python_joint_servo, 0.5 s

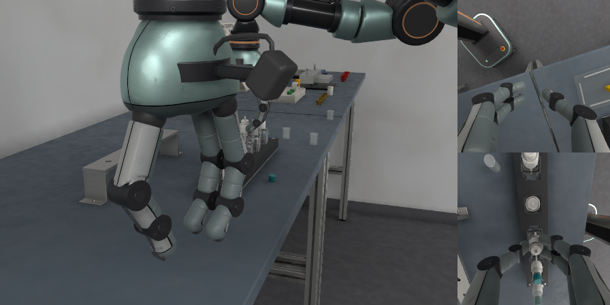R joints -5 12 105 11 -99 -161, 390 -293 947, 0 -1 -100, -96 27 0, 13, tips 0 -14 146, 12 15 146, -12 16 146. L joints 2 22 107 23 -108 -120, 421 333 1013, 0 0 -100, 60 80 0, 26, tips 0 22 146, 12 -21 146, -12 -21 147. Torso joints 925. Base. Camera 374 656 1164, 5 -96 -28, -100 -5 0
right.servo_j([-0.085, 0.202, 1.826, 0.197, -1.736, -2.816])
right.gripper.move(0.013)
right.move_thumb(0.000, -0.014, 0.146)
right.move_index(0.012, 0.015, 0.146)
right.move_middle(-0.012, 0.016, 0.146)
left.servo_j([0.036, 0.381, 1.865, 0.402, -1.877, -2.102])
left.gripper.move(0.026)
left.move_thumb(0.000, 0.022, 0.146)
left.move_index(0.012, -0.021, 0.146)
left.move_middle(-0.012, -0.021, 0.147)
torso.move(0.925)
base.move(0.000, 0.000, 0.000)

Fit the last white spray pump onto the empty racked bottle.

right.servo_j([-0.088, 0.194, 1.790, 0.188, -1.697, -2.826])
right.gripper.move(0.000)
right.move_thumb(0.000, -0.003, 0.141)
right.move_index(0.012, 0.004, 0.141)
right.move_middle(-0.012, 0.006, 0.142)
left.move_thumb(0.000, 0.022, 0.145)
